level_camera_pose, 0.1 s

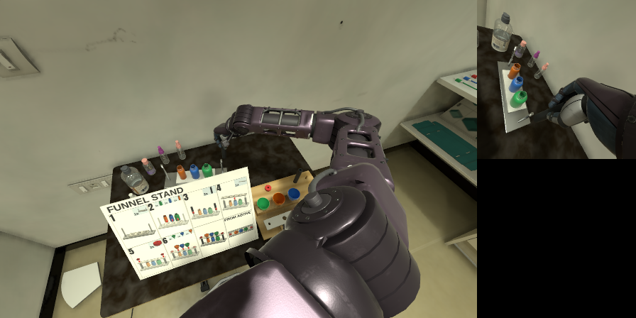R -57 526 467, 0 100 0, -71 0 70, 8, tips 13 29 105, 20 48 105, 5 53 106, -9 36 47, -18 35 43. Base. Head -42 52. Camera 744, 0 79 61, 100 0 0
R486631367500600500429500570008t500500500i500500500m500500500r500500500l500500500 B500500500 E500500

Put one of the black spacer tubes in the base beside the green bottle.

R482634367500600500426500567000t500515495i499496498m499488494r500499500
